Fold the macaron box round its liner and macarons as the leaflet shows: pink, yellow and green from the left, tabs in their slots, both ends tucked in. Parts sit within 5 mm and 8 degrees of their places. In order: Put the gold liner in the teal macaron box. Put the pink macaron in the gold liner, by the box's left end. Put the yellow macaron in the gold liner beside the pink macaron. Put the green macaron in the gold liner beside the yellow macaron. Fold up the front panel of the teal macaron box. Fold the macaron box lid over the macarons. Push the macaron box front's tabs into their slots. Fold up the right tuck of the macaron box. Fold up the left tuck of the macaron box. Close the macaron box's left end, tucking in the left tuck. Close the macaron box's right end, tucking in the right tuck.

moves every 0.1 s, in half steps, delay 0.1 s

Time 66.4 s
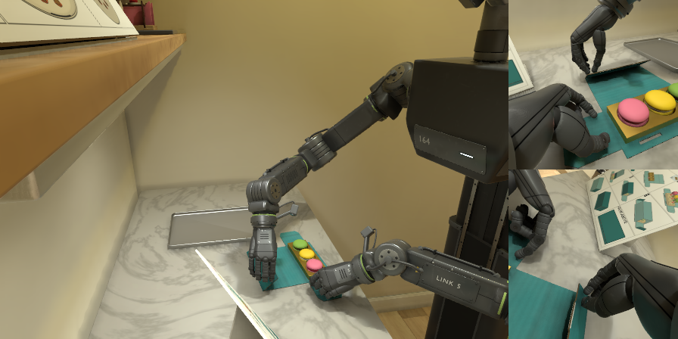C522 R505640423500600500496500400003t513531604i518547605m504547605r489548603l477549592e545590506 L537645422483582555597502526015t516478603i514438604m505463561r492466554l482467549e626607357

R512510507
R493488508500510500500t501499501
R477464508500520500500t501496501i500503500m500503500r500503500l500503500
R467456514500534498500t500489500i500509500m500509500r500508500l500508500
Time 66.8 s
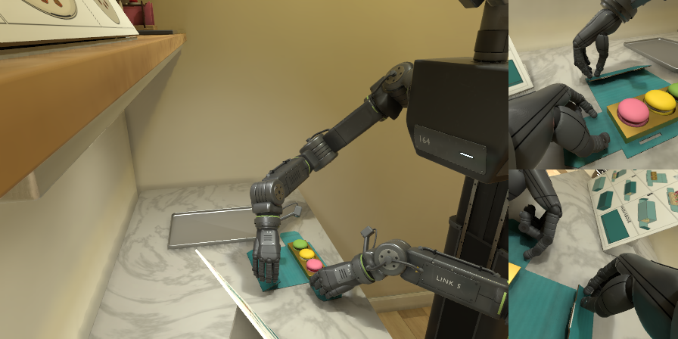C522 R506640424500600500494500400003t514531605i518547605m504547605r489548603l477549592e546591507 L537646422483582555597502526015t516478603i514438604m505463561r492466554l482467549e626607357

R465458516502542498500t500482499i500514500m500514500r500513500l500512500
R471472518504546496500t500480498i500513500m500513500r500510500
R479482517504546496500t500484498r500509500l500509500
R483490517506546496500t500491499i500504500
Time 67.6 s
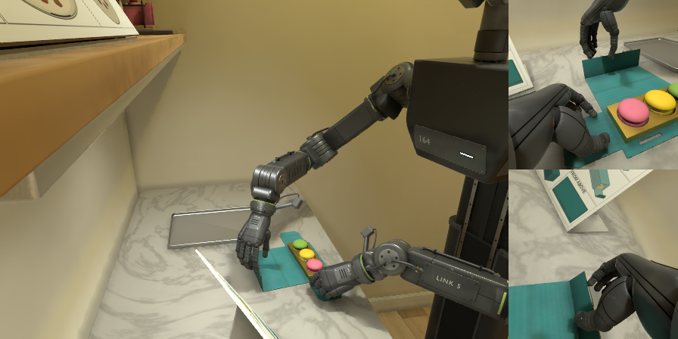C522 R498633429505600504448506415037t513513604i518563605m504563605r489563603l477565592e547591510 L537646422483582555597502526015t516478603i514438604m505463561r492466554l482467549e626607357

R485498517506544496500
R487498519506544496500t500501500
R487498519506544496500
R485498519506544496500
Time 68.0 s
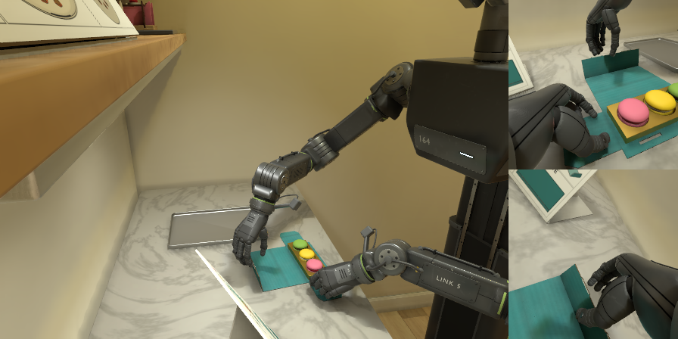C522 R496633432509599505429510430035t513515604i518563605m504563605r489563603l477565592e548592509 L537646422483582555597502526015t516478603i514438604m505463561r492466554l482467549e626607357

R485498517506544494500
R485498517506544494500e491494491
R485498517506542496500e482486497
R487496519506542496500e478478501
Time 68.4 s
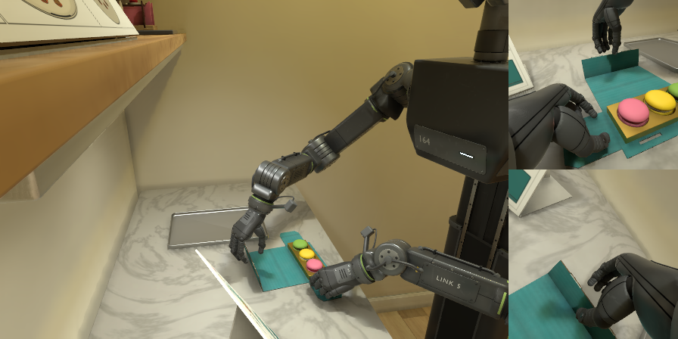C522 R494632434514599505415514450034t513516604i518563605m504563605r489563603l477565592e548593507 L537646422483582555597502526015t516478603i514438604m505463561r492466554l482467549e626607357

R489498517506538496500e478478501
R491498513504528496500e484482501
hold
hold
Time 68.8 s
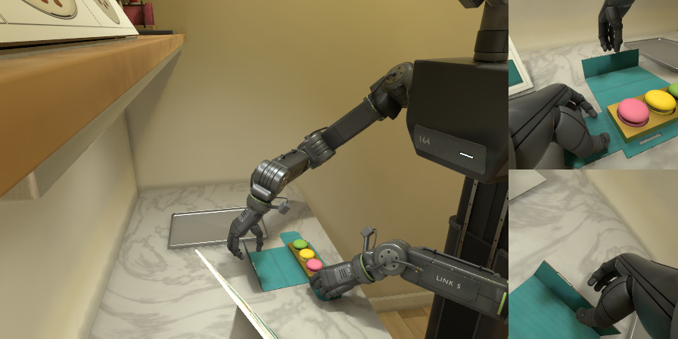C522 R492632437517598505407518469034t513516604i518563605m504563605r489563603l477565592e544589508 L537646422483582555597502526015t516479603i514438604m505463561r492466554l482467549e626607357

hold
hold
R504522502500500498500t500502500i500497500m500498500r500496500l500499500e498498502
R506544504502500494500t500504500i500495500m500496500r500494500l500494500e496496502
R508556505503500492500i500495500m500496500r500494500l500491500e498498500
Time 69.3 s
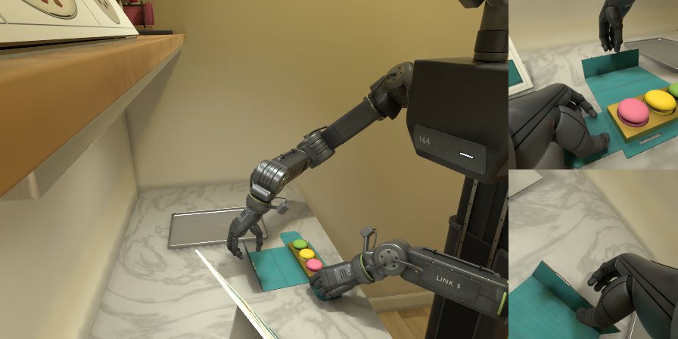C522 R492634437518598505407518470033t513516604i518561605m504562605r489562603l477564592e544589508 L537646422483582555597502526015t516478603i514438604m505463561r492466554l482467549e626607357

R506554504t500504500i500495500m500496500r500494500l500497499
R506538502500500496500t500504500i500495500m500496500l500496499
Rm500496500
Rt500504500m500496500
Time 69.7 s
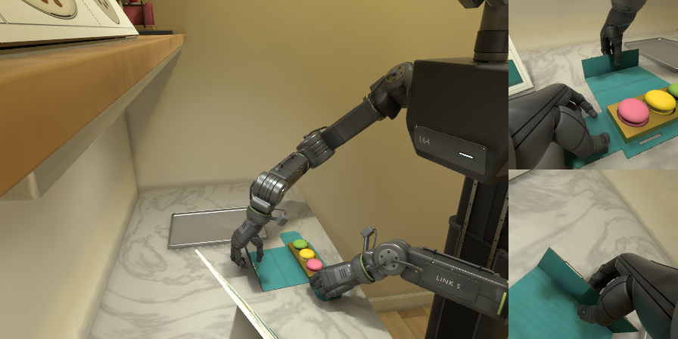C522 R493642438521598506407522470022t513521604i518555605m504557605r489555603l477557591e544589507 L537645422483582555597502526015t516479603i514438604m505463561r492466554l482467549e626607357

Rt500504500i500496500m500496500r500497500l500496500
Rt500504500i500495500m500496500r500494500l500496500
Rt500504500i500494500m500495500r500494500l500496500
Rt500504500i500494500m500495500r500494499l500496500
